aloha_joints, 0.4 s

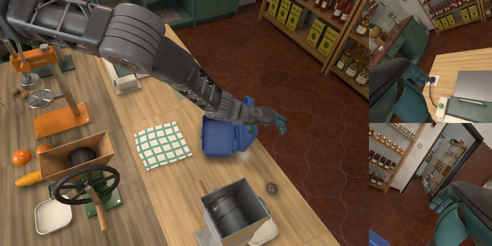R joints 3 95 -63 78 -6 -34 148, 317 -854 1100, 19 -35 -92, 40 -83 40, 81, tips 15 -1 125, 21 95 125, 4 95 125, -12 95 122. L joints 49 15 -60 105 18 -98 62, 524 -17 1237, 0 0 -100, -100 0 0, 96, tips 15 12 123, 21 -106 124, 4 -106 125, -13 -107 122. Torso joints 639. Base. Camera -285 -836 1790, 57 27 -77, 42 -91 0
[0.853, 0.257, -1.049, 1.830, 0.310, -1.704, 1.083, 1.00, 0.015, 0.012, 0.123, 0.021, -0.106, 0.124, 0.004, -0.106, 0.125, -0.013, -0.107, 0.122, 0.057, 1.664, -1.096, 1.354, -0.104, -0.594, 2.586, 0.85, 0.015, -0.001, 0.125, 0.021, 0.095, 0.125, 0.004, 0.095, 0.125, -0.012, 0.095, 0.122, 0.639, 0.000, 0.000, 0.000]

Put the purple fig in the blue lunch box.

[0.853, 0.257, -1.049, 1.829, 0.310, -1.705, 1.083, 1.00, 0.015, 0.012, 0.123, 0.021, -0.106, 0.124, 0.004, -0.106, 0.125, -0.013, -0.107, 0.122, 0.009, 1.692, -1.160, 1.183, 0.047, -0.395, 2.611, 0.87, 0.015, -0.002, 0.125, 0.021, 0.095, 0.125, 0.004, 0.095, 0.125, -0.012, 0.096, 0.122, 0.639, 0.000, 0.000, 0.000]
